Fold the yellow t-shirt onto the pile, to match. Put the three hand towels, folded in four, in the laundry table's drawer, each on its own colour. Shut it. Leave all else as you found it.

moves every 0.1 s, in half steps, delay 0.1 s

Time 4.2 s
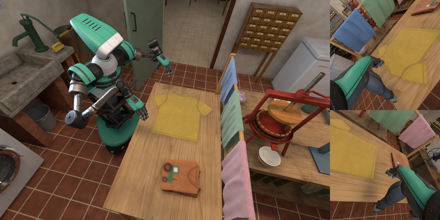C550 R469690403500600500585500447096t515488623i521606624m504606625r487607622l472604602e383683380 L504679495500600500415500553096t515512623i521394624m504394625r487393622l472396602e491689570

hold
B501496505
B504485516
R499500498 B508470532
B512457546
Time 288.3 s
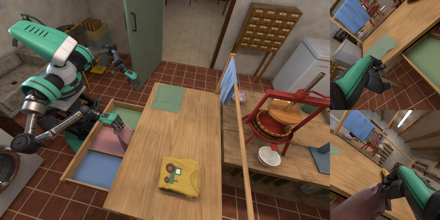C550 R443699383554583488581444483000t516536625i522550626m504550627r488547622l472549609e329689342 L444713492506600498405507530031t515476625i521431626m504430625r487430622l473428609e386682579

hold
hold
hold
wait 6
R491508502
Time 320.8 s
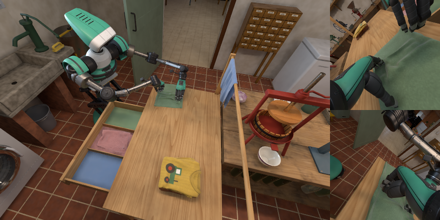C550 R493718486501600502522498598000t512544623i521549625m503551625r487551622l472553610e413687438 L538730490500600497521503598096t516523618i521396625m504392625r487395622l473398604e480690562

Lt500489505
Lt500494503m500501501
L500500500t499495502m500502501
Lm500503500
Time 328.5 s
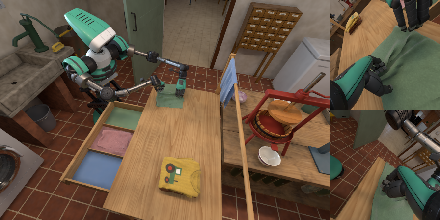C550 R493718485501600502522498598000t512544623i521549625m503551625r487551622l472553610e413687438 L539728494503599513521486597050t515486624i521421625m504421625r487420622l473418609e481686561

L510498548
L511500545
L509500544
L508498539
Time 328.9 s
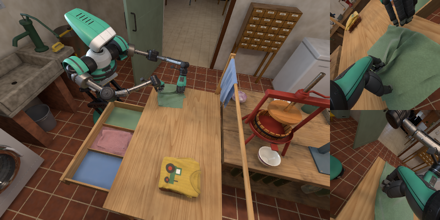C550 R493718485501600502522498598000t512544623i521549625m503551625r487551622l472553610e413687438 L541728504503599513521486597050t515486624i521421625m504421625r487420622l473418609e481686567

L506498533
L505500529
L503500523e500494516
L503500513
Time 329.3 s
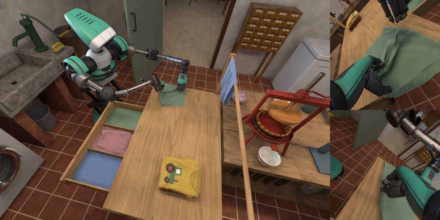C550 R493718485501600502522498598000t512544623i521549625m503551625r487551622l472553610e413687438 L542728511503599513521487597050t515486624i521421625m504421625r487420622l473418609e481686572

hold
hold
hold
hold
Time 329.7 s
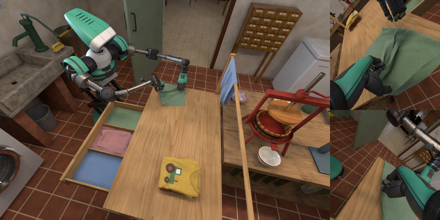C550 R493718485501600502522498598000t512544623i521549625m503551625r487551622l472553610e413687438 L543728512503599513521486597050t515486624i521421625m504421625r487420622l473418609e481685573

L498504501
L499508498
L499506496
L498504488
L495502478m500500501
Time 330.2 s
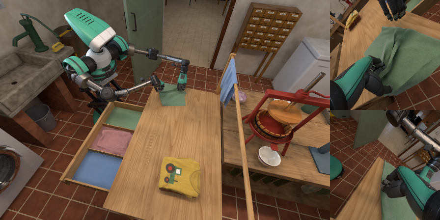C550 R493718485501600502522498598000t512544623i521549625m503551625r487551622l472553610e413687438 L543729512503599513521487597050t515486624i521421625m504421625r487420622l473418609e480686572

L492502471
L491502466m500499501
L493502465i500499501
L493500469
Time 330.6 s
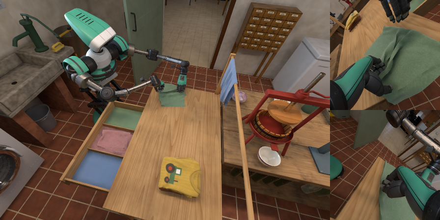C550 R493718486501600502522498598000t512544623i521549625m503551625r487551622l472553610e413687438 L542729507503599513521487597049t515486624i521421625m504422625r487421622l473418609e481686570

L494498477m500497501
L497490487r500499500
L498476494i501499500
L498464497
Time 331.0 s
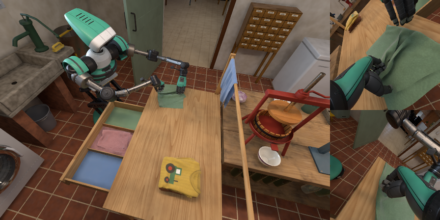C550 R493718485501600502522498598000t512544623i521549625m503551625r487551622l472553610e413687438 L541729502503599513521487597049t515486624i521421626m504421626r487420622l473418609e481686566

L498458497i500500499m500500499
L499462498m500501499
L499470498
L500482500
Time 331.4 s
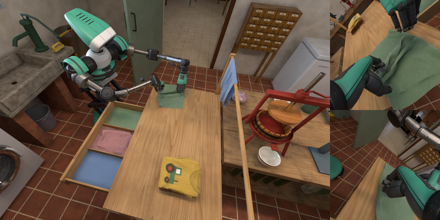C550 R493718485501600502522498598000t512544623i521549625m503551625r487551622l472553610e413687438 L540721502503599513521486597050t515486624i521421625m504420625r487420622l473418609e482683566

hold
L500498500
hold
R499500498 L499500498
R496498495 L498500494 B500501501
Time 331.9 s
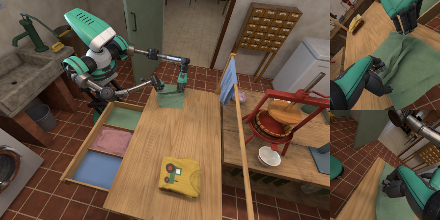C550 R493718485501600502522498598000t512544623i521549625m503551625r487551622l472553610e413687438 L541719501503599513521486597050t515486624i521421625m504420625r487420622l473418609e482682566

R494498489 L494500487 B500504502
R493498482 L494498479 B499506503
R491500476500502500500 L492500473500502500500 B499509505
R486500470 L488500466 B498511507
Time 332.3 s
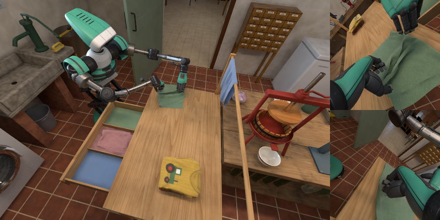C550 R493718485501600502521498598000t512544623i521549625m503551625r487551622l472553610e413688438 L540719501503599513521486597050t515486624i521421625m504420625r487420622l473418609e482682566

R483500463500504500500 L485498458500504500500 B498513507
R483500460e478502466 L485500456500504500500 B498514508
R481498457500504500500 L481498451500504500500 B498515509
R479500455 L483500450500504500500 B498516509
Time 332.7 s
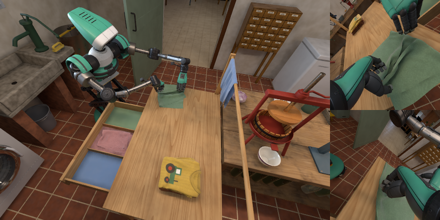C550 R493718485501600502521498598000t512544623i521549625m503551625r487551622l472553610e413689438 L540719501503599514521486597050t515486624i521421625m504420625r487420622l473418609e484682567

R479500455501504502500 L482498448e499490470 B498516509
R481498457 L483498450499504498500 B498516509
R482500458500504500500 L484500454 B497515509
R483500463 L483498457500504500500 B498514508
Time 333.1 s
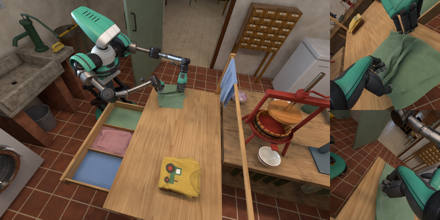C550 R493718485501600502521497598000t512544623i521549625m503551625r487551622l472553610e413690439 L541719501503599514521486597050t515486624i521421625m504420625r487420622l473418609e485681570

R484500467498502501500 L486498463 B498512507
R488498472 L489498468500502500500 B499510505
R491500479500502500500 L493500475 B499507504
R493498485 L493498482 B500505503
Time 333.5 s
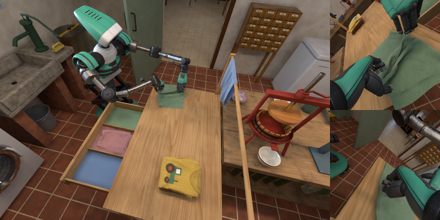C550 R493718485501600502521498598000t512544623i521549625m503551625r487551622l472553610e413691440 L541719502503599514521486597050t515486624i521421625m504420625r487420622l473418609e486680571

L495500491
R496498495 L496498495 B500501501
R493500495 L493500495500502500500 B501501502
R487500493500502500500 L488498492 B503503503
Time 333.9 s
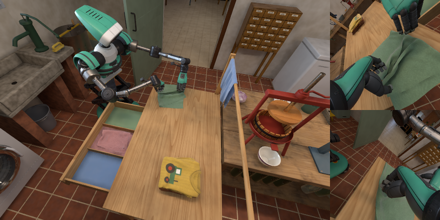C550 R493718485501600502521498598000t512544623i521549625m503551625r487551622l472553610e413692440 L541719501503599514521486597050t515486624i521421625m504420625r487420622l473418609e486680571

R483500491 L483500488500502500500 B505505504
R480500488501502502500 L480500485500502500500 B507506505
R475500484501502502500 L475500482 B508507506
R469498481500504500500 L471500477500504500500 B509509507
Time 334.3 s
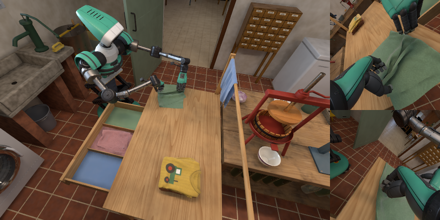C550 R493718485501600502521498598000t512544623i521549625m503551625r487551622l472553610e414693439 L540719501503599514521486597050t515486624i521421625m504420625r487420622l473418609e488681574

R465500479 L467500475 B510510508
R464498480498504501500 L463498473500504500500 B511510509
R463500479 L463500470500504500500 B512510510
R458500477501504502500e459500471 L461500467 B512511510
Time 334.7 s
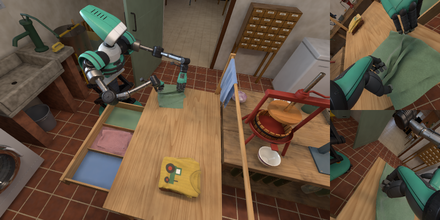C550 R493718485501600502521498598000t512544623i521549625m503551625r487551622l472553610e415695436 L540718502503599514521486597050t515486624i521421625m504420625r487420622l473418609e492683578

R457500475501504502500 L461500470498504501500 B513512510
R458498477500504500500 L461500470498504501500 B513512509
R460500478500504500500 L462498472500504500500 B512511509
R463500476 L463500470500504500500 B511511509
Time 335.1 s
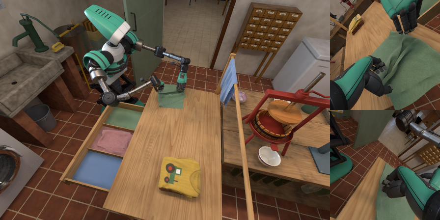C550 R493718485501600502521498598000t512544623i521549625m503551625r487551622l472553610e416695433 L540718501503599514521486597050t515486624i521421625m504420625r487420622l473418609e497685582

R461500477501504502500 L463498473500504500500 B511510509
R467498481 L467498475 B510510508
R471500482 L473500478500502500500e501498494 B509508508
R475498484500502500500 L475500482500502500500 B508507507
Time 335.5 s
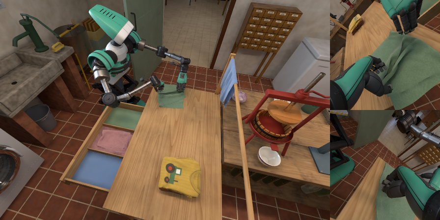C550 R493718486501600502521498598000t512544623i521549625m503551625r487551622l472553610e417696432 L540719501503599514521486597050t515486624i521421625m504420625r487420622l473418609e502686585

R477498487 L479498486500502500500 B507506505
R481500489500502500500 L482500487500502500500 B505505504
R488498494 L488498492 B504503503
hold
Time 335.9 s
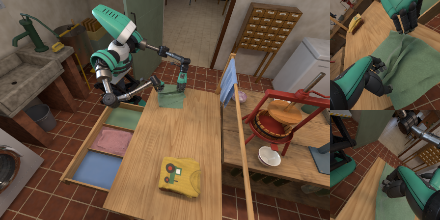C550 R493718486501600502521498598000t512544623i521549625m503551625r487551622l472553610e417695431 L540719502503599514521486597050t515486624i521421625m504420625r487420622l473418609e505686587

hold
hold
hold
hold
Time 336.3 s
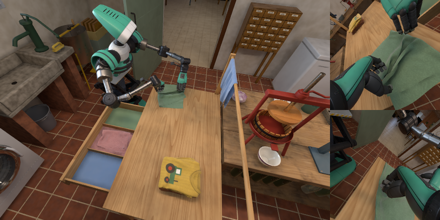C550 R493718485501600502521498598000t512544623i521549625m503551625r487551622l472553610e418695431 L540719501503599514521486597050t515486624i521421625m504420625r487420622l473418609e505686587

R501500504i499493497
R507502525t504508497i500496498m501499499r500503500l500503500 L502500509498500501500
R514506550502500499500t503492501i501513502m500508501r500511501l498513501 L504502517497500500500
R520508573503500500500t503478502i501522501m500523501r500522501l499521501 L508504527496500501500
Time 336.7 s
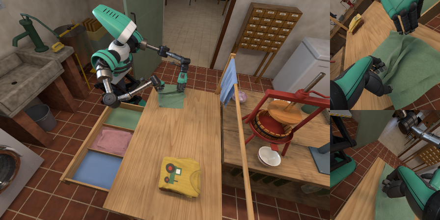C550 R494718487501600502521498598000t512544623i520549625m503551625r487551622l472553609e419696432 L541719502503599513521486597050t515486624i521421625m504420625r487420622l473418609e505686587

R524508588503500500500t503471502i500525501m500524502r500524500l500521500 L509504531
R526508597t501477501i499516499m501515499r501515499 L511506532496500501500
R525510598502500499500i500511499m501510499r500509499l502510499 L508506532496500501500
R524512591503500498500i500506499l501506499 L508506532496500501500
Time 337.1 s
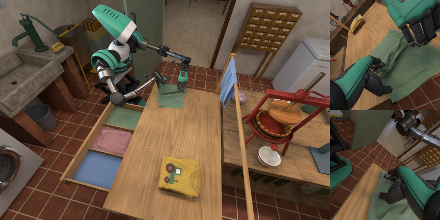C550 R498719502500600504521496598035t515522625i521571626m503573627r487574622l471575610e429699438 L542720507503599511521488597050t515486624i521421625m504420625r487420622l473418609e505688593

R522512582r500503500 L508508529
R516512562504500499500 L506508521497500502500
R511512540e517504518 L504510515497500502500
R505516519 L502514506
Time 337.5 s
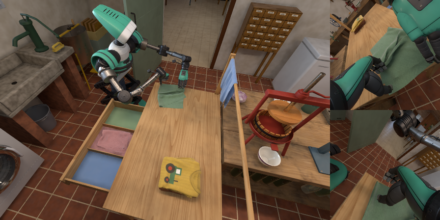C550 R503722521501600505521495598050t515514625i521579625m504579626r487580622l472582609e437701447 L544721513502600508521492597050t515486624i521421625m504420625r487420622l473418609e505690598

R502518506 L501516502
R500522500 L500520500
R499522498 L499522498
R499520498 L500522500
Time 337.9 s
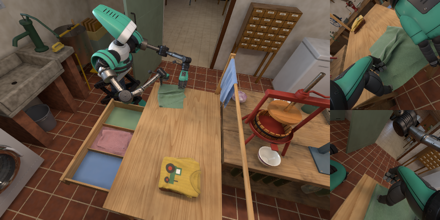C550 R504726524501600506521494598050t515514625i521579625m504579626r488580622l472582609e438702448 L544725514501600507521493597050t515486624i521421625m504420625r487420622l473418609e504692599

R497516500 L500518500
R500510500
hold
hold
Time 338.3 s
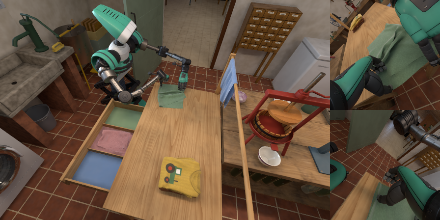C550 R504729523501600507521493598050t515514625i521579625m504579626r488580622l472582609e437704448 L545728514501600507521493598050t515486624i521421625m504420625r487420622l473418609e503693599

hold
L500502500
Rt499500499 L498502501
L499502506
L502500512
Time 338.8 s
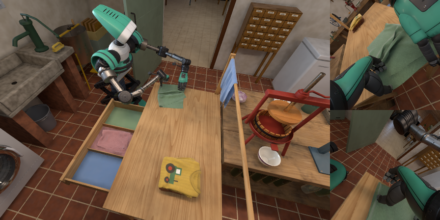C550 R504729523501600506521494598050t515514624i521579625m504579626r488580622l472582609e437704448 L544729514501600507521493597050t515486624i521421625m504420625r487420622l473418609e503694599

L504500517
L505500522
L505500522
L504500517
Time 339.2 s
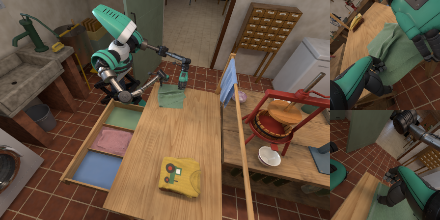C550 R504729523501600506521494598050t515514624i521579625m504579626r488580622l472582609e437704448 L545729517502600507521493597050t515486624i521421625m504420625r487420622l473418609e503694602

Rt499501501 L502500512
hold
L500498500
hold
hold
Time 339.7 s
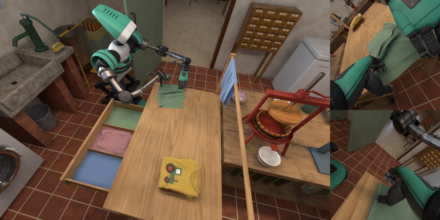C550 R504729523501600506521494598050t515514625i521579625m504579626r488580622l472582609e437704448 L545729520501600507521493597050t515486624i521421625m504420625r487420622l473418609e503694604

hold
Rt499500500 L498498488
L495498478497500500500
L493500472493500501500
L494504477487500503500
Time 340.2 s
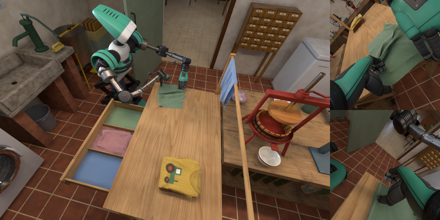C550 R504729523501600506521494598050t515514625i521579625m504579626r488580622l472582609e437704448 L545729518502600507521493598050t515486624i521421625m504420625r487420622l473418609e503694602

L498506484481500505500
L500510497478500505500
L503510510478500505500e490516529
L504508517478500505500
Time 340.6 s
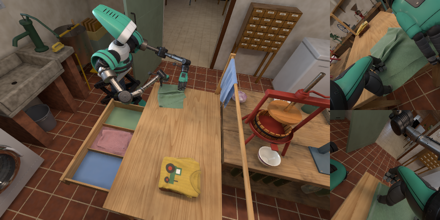C550 R504729523501600506521494598050t515514625i521579625m504579626r488580622l472582609e437704448 L544730514499600495521505598050t515486624i521421625m504420625r487420622l473418609e502697603

L505508522475500504500
L505510522475500504500
L505508522478500505500
L504506517481500505500
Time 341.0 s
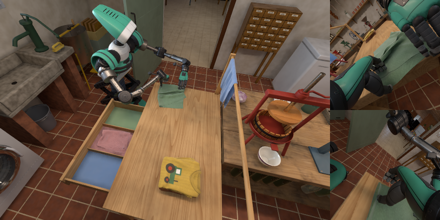C550 R504729523501600506521494598050t515514625i521579625m504579626r488580622l472582609e437704448 L545731517496598478521522595050t515486624i521421625m504420625r487420622l473418609e499702609

Rt499500499 L503504510
L501502504
hold
hold
R498502501496500501500 L498498491494500502500
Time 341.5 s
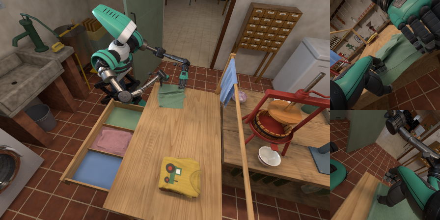C550 R504729523501600506521494598050t515514624i521579625m504579626r488580622l472582609e437704448 L545732519494595470520531593050t515486624i521421625m504420625r487420622l473418609e497704612

R500504503488500502500 L496496483488500502500
R501506504484500502500t500500501 L495498478488500502500
R501506504483500504500t500500501 L495500481
R500506503480500503500 L498506488
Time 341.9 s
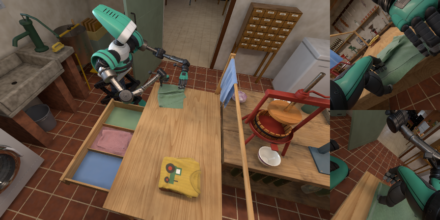C550 R504730524500600501521499598050t515514624i521579625m504579626r488580622l472582609e439702449 L545732517493594465520535591050t515486624i521421625m504420625r487420622l473418609e496705611

R501508504478500505500 L499508496498500501500
R502510509474500506500 L500508503
R503510513472500507500 L500502510t500498500
R504510517472500507500 L502500516
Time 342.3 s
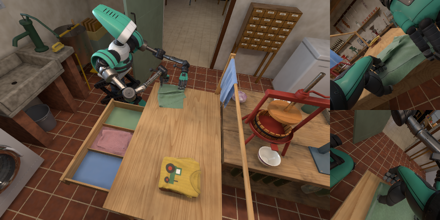C550 R504732524496598483521517596050t515514625i521579625m504579626r488580622l472582609e445699453 L545733515492593463520537591052t515487624i521421625m504420625r487420622l473418609e496706610

R505508519473500504500 L505502519496500501500
R503508520473500504500 L503502520493500501500
R502508519474500506500t501502500 L503502520491500502500
R502506512483500504500
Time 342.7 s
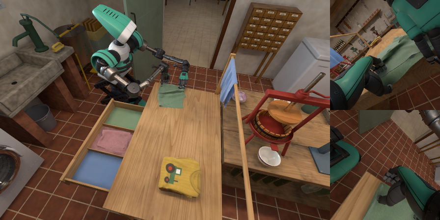C550 R505733526493594466520535592051t514513625i521579625m504580626r488580622l472582609e452694460 L545733518492592462520539590050t515486624i521421625m504420625r487420622l473418609e495707612

R501502504t501502500
R500500500 L499500498
hold
hold
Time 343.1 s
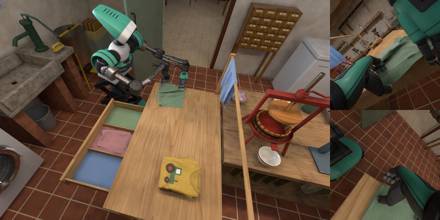C550 R505734528490590456519545587051t515514625i521579625m504580626r488580622l472582609e455693464 L546733520491591459519542589050t515486624i521421625m504420625r487420622l473418609e494708613

Rt500502499
hold
R500500503 L500500500
Rt500502500
hold
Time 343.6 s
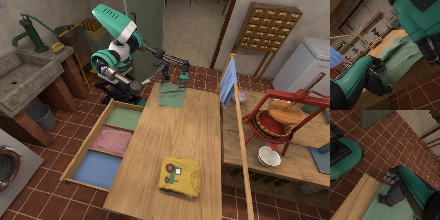C550 R505734528490590457519544588050t515515624i521579625m504580626r488580622l472582609e455693464 L546733520491591459519542589050t515486624i521421625m504420625r487420622l473418609e494708613

hold
R500504500496500501500 L500506500488500502500
R500508500490500503500t500501500 L501512502477500506500
R501510502485500504500 L500516503469500507500
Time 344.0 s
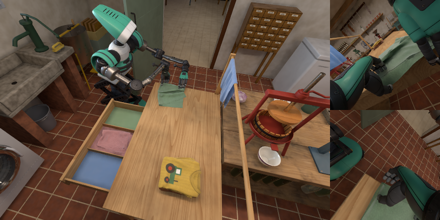C550 R505734528490589455519546587050t515515624i521579625m504580626r488580622l472582609e455692465 L546734520490588454519547586050t515486624i521421625m504420625r487420622l473418609e494708613

R501508502484500502500t500501501 L500516503468500508500
R501508502486500501500 L500514500469500507500
R501506504487500503500 L501514502471500505500
R502508509487500503500 L501510507477500506500i500501501m500502501
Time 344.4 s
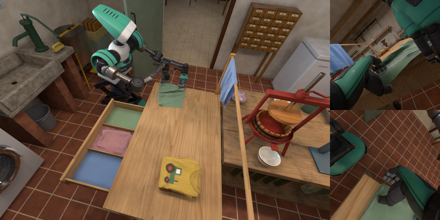C550 R505735529488583446518556581052t515513625i521579625m504580626r488580622l472582609e458691469 L545736520486576436516565574051t515486624i521420625m504420625r487420622l473418609e490714611

R504508515487500503500t500504500 L503508513483500504500
R504506517487500503500e515482532 L504506515485500504500
R504504517490500503500e514476527 L505506516487500503500i500502500
R504504515494500502500t501507499e512478521 L504506515488500502500i500503500m500503499
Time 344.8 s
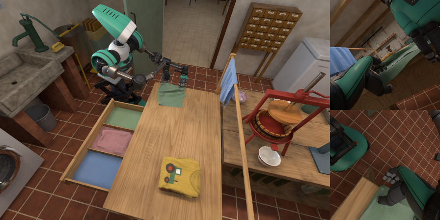C550 R505736531486577438516564575053t515511625i521579625m504580626r488580622l472582609e461688475 L546737521484566426514575564051t515486624i521419626m504419626r487420622l473418609e487718609

R503504513496500501500t501507499e507484515 L503506513491500502500m500503499
Rt501507499 Lm500503499
Rt501508499 L500502503498500501500i500503499m500503499
L500502500m500504499
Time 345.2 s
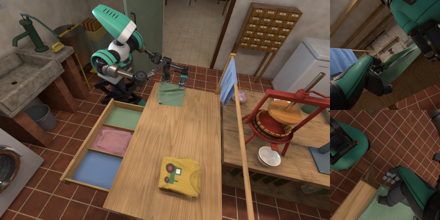C550 R506736533486575435516566573052t515512624i521579625m504580626r488580622l472582609e463685479 L546737523484562423513579560051t515486624i521420626m504420626r487420622l473418609e487718609

Rt501508499 Li500503499
hold
Rt501508500
hold
